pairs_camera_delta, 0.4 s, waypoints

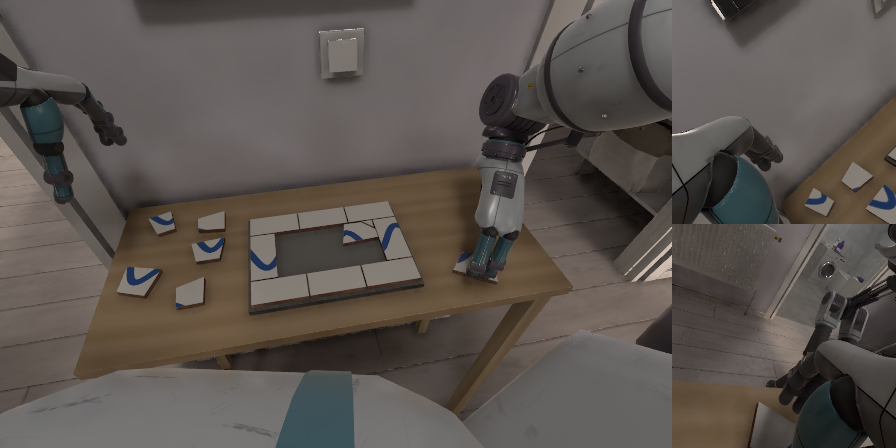R 267 52 619, 2 70 72, -35 68 -65, 58, tips 21 19 153, 30 97 154, 6 97 154. L -373 -96 522, 1 70 71, -4 71 -70, 119, tips 21 14 152, 30 -130 154, 6 -130 154. Camera 525, -1 -70 -71

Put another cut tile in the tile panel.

R: position x=+0 y=+13 z=+13 rotation rx=+0.1 ry=+0.0 rz=+0.0 grip=+1 thumb thumb_x=+0 thumb_y=+0 thumb_z=+0 middle middle_x=+0 middle_y=+0 middle_z=+0 | L: position x=+0 y=+0 z=+0
